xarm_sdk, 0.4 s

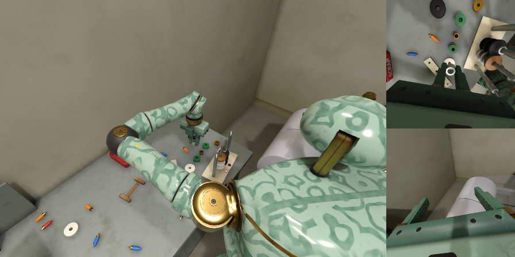R 520 -342 1007, 92 -20 -34, -21 -98 2, 110. L 472 241 946, -2 0 -100, -60 -80 1, 21. Base. Camera -115 312 1594, 72 -8 -69, -11 -99 1
right.set_servo_cartesian([520.2, -341.5, 1007.3, 176.0, -69.9, -8.1])
right.set_gripper_position(850)
left.set_servo_cartesian([471.6, 241.2, 946.3, 179.3, 0.7, -36.6])
left.set_gripper_position(160)
base.move(0.0, 0.0, 0.0)

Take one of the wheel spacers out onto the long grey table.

right.set_servo_cartesian([520.3, -341.6, 1007.3, 175.7, -70.0, -7.9])
left.set_servo_cartesian([493.9, 289.2, 856.9, 179.7, 0.6, -36.6])
left.set_gripper_position(0)
